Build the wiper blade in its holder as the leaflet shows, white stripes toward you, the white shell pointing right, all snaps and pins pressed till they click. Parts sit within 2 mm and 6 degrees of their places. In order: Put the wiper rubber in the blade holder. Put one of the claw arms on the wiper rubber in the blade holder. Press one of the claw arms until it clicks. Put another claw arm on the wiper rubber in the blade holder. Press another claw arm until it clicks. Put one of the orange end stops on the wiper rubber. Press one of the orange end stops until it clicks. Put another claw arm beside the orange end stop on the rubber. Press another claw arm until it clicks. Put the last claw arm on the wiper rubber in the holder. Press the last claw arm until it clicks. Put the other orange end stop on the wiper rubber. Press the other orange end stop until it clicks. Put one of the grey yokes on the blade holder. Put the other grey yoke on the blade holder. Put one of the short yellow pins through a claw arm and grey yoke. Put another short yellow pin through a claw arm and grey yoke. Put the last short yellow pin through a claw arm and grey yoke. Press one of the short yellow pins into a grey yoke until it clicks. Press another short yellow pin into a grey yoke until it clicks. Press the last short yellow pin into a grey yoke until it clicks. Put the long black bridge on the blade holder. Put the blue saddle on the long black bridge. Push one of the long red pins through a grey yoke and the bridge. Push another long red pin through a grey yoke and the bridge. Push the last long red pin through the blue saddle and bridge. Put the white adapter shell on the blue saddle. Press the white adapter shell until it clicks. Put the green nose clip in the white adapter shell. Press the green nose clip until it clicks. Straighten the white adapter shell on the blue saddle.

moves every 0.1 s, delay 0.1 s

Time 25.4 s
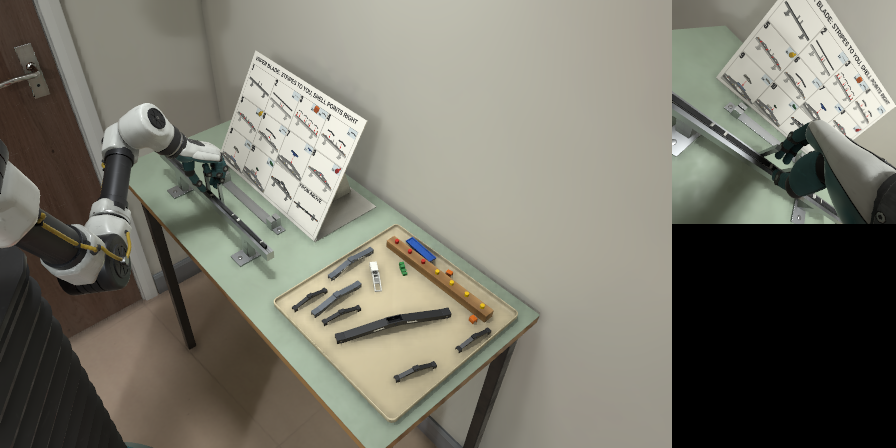C544 R427704500507599491578500563016t515531624i523562625m506562625r490542558l478538555e398675411

R542474494501524509500r500497504l501500502
R550485488501530510500r500498504
R553496479501533509500l500500501
R553503470501534508500r500500502l500501501
R551509461500534506500r500500502
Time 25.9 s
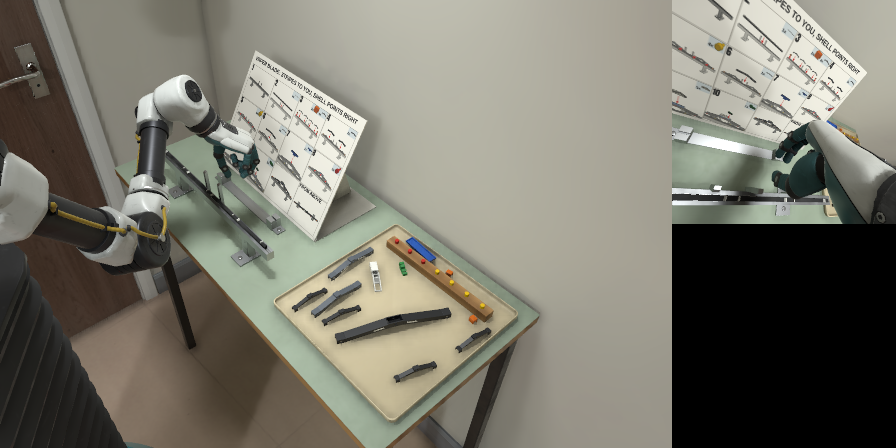C544 R447694496490599494595512528017t515531624i523563625m506563625r490540564l479538558e416669416

R548512454500533504500l501501501
R545514448499532501500l500500501
R541514444498531499500l500500501
R536515442498530498500
R531515440498529497500
